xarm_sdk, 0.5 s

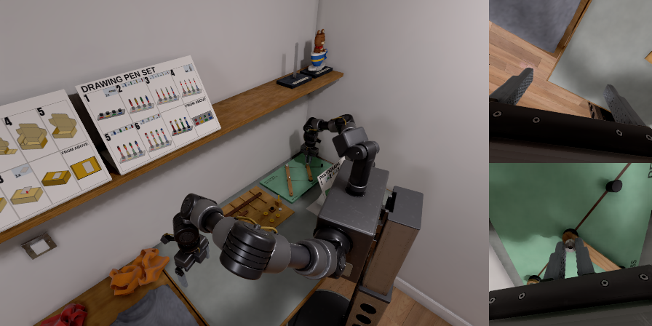R 421 -695 66, 0 0 -100, -98 20 0, 16. L 447 448 360, 0 0 -100, 0 -100 0, 110. Base. Camera 7 826 1201, 42 -69 -59, -87 -49 -4
right.set_servo_cartesian([420.9, -694.5, 65.8, 179.7, -0.1, -101.4])
right.set_gripper_position(123)
left.set_servo_cartesian([446.6, 448.1, 360.5, 180.0, 0.0, 0.0])
left.set_gripper_position(850)
base.move(0.0, 0.0, 0.0)

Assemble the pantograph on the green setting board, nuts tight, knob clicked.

right.set_servo_cartesian([420.5, -694.2, 53.3, 179.8, -0.1, -101.4])
right.set_gripper_position(0)
left.set_servo_cartesian([446.7, 448.4, 360.3, 180.0, 0.0, 0.0])
base.move(-0.1, 0.0, 0.0)
